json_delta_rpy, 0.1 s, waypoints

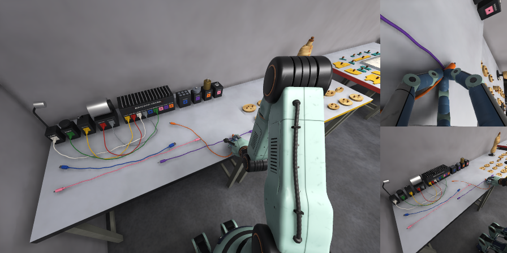R 413 -224 16, 78 -27 -56, -2 -91 42, 2, tips 0 -9 147, 7 4 147, -8 5 147. Base. Camera 47 181 681, 62 -24 -75, -37 -93 0

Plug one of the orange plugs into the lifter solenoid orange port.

{"arm": {"position": {"x": 0.1, "y": -0.1, "z": 0.3}, "grip": 0.00, "thumb": {"thumb_x": 0.0, "thumb_y": 1.1, "thumb_z": -1.2}, "index": {"index_x": -0.8, "index_y": -0.7, "index_z": -0.8}, "middle": {"middle_x": 2.6, "middle_y": -2.5, "middle_z": -0.8}}, "base": {"forward": -0.6, "left": 0.0, "turn_left": 0.0}}
